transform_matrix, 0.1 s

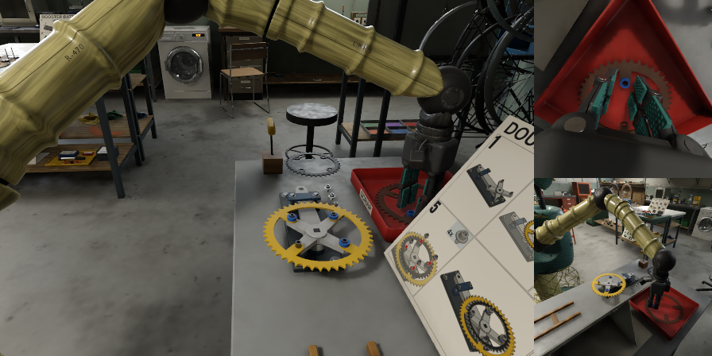R 754 -655 921, 0 0 -100, 40 92 0, 30. Base. Camera 75 -714 1312, 74 47 -48, 53 -85 0
matrix: -0.915 0.403 0.003 0.754 0.403 0.915 -0.003 -0.655 -0.004 -0.001 -1.000 0.921; gripper: 0.030
base: 0.000 0.000 0.000

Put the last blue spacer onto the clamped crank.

matrix: -0.916 0.402 0.004 0.755 0.402 0.916 -0.003 -0.654 -0.005 -0.001 -1.000 0.917
